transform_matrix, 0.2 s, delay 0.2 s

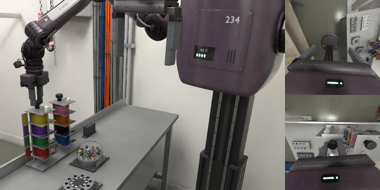R 306 -661 1083, 0 0 -100, -94 -34 0, 30. L 443 -31 1364, 0 0 -100, 0 -100 0, 110. Base. Camera 815 248 1424, -77 -57 -29, -60 79 6
right matrix: 0.343 -0.939 0.001 0.306 -0.939 -0.343 -0.004 -0.661 0.005 0.000 -1.000 1.083; gripper: 0.030
left matrix: 1.000 0.000 -0.003 0.443 0.000 -1.000 0.003 -0.031 -0.003 -0.003 -1.000 1.364; gripper: 0.110
base: 0.000 0.000 0.000

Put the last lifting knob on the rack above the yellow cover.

right matrix: -0.544 -0.839 -0.004 0.305 -0.839 0.544 -0.003 -0.660 0.005 0.002 -1.000 1.081; gripper: 0.000
left matrix: 1.000 0.000 -0.001 0.443 0.000 -1.000 0.003 -0.031 -0.001 -0.003 -1.000 1.364
